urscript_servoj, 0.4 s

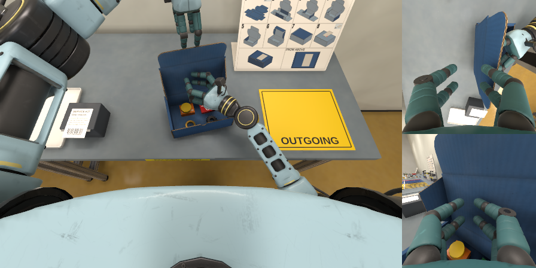R joints -1 13 -28 107 71 -22 32, 500 31 973, 65 76 -4, 76 -65 0, 16, tips 18 -16 131, 19 16 131, -19 16 131, -19 -16 131. L joints 90 7 -70 58 79 -106 64, 560 36 1097, 0 0 -100, -97 -25 0, 41, tips 19 29 131, 19 -29 131, -19 -29 131, -19 29 131. Torso joints 743. Base. Head 0 66. Camera 113 0 1419, 40 0 -91, 0 -100 0
servoj([-0.0224, 0.2285, -0.4833, 1.8652, 1.2356, -0.3881, 0.5530]) # right
rq_move(219) # right
set_thumb([0.018, -0.016, 0.131]) # right
set_index([0.019, 0.016, 0.131]) # right
set_middle([-0.019, 0.016, 0.131]) # right
set_ring([-0.019, -0.016, 0.131]) # right
servoj([1.5625, 0.1198, -1.2266, 1.0147, 1.3758, -1.8514, 1.1131]) # left
rq_move(162) # left
set_thumb([0.019, 0.029, 0.131]) # left
set_index([0.019, -0.029, 0.131]) # left
set_middle([-0.019, -0.029, 0.131]) # left
set_ring([-0.019, 0.029, 0.131]) # left
set_torso([0.743])
set_base([0.000, 0.000, 0.0000])
set_head([0.0001, 1.1513])

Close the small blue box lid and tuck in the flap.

servoj([-0.0216, 0.2255, -0.4822, 1.8627, 1.2355, -0.3901, 0.5517]) # right
rq_move(217) # right
set_index([0.019, 0.017, 0.131]) # right
servoj([1.5395, 0.2092, -1.2745, 1.2916, 1.4026, -1.8231, 1.2954]) # left
rq_move(161) # left
set_middle([-0.019, -0.029, 0.132]) # left
set_base([0.000, 0.000, 0.0001])
